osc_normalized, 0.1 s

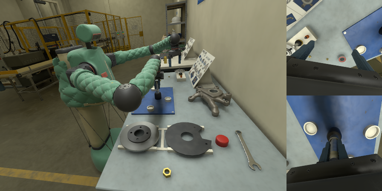R 588 -36 111, 0 0 -100, -100 -4 0, 20. L 726 225 220, 0 0 -100, -69 -73 0, 110. Base. Camera 729 -973 535, -24 86 -45, 97 21 -12

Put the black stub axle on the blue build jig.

[-0.002, -0.001, -0.013, -0.004, 0.005, 0.000, -0.09, 0.000, 0.000, 0.000, 0.000, 0.000, 0.000, -1.00, 0.000, 0.000, 0.000]
